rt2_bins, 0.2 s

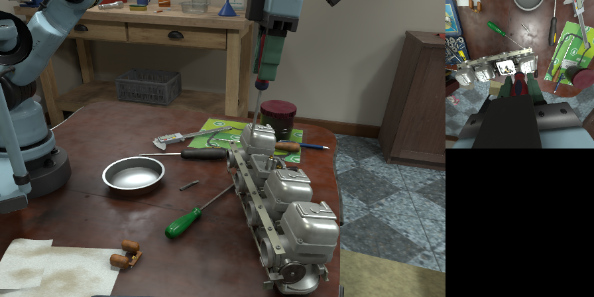R 394 -283 266, -12 3 -99, 38 92 -2, 32. Camera 26 -741 424, 47 74 -48, 85 -52 3

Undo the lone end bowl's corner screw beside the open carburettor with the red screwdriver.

0 127 128 124 128 128 131 195
